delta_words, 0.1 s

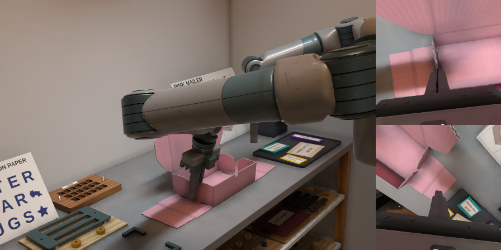R 213 540 1530, 1 100 2, 16 -2 99, 0. L -9 625 1272, -20 97 16, 65 0 76, 2. Base. Camera 646, -1 30 95, 100 4 0

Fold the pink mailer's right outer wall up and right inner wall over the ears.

R right 13 down 15 away 20 cw 13 L left 3 near 4 tipaway 0 close 2 B500500500
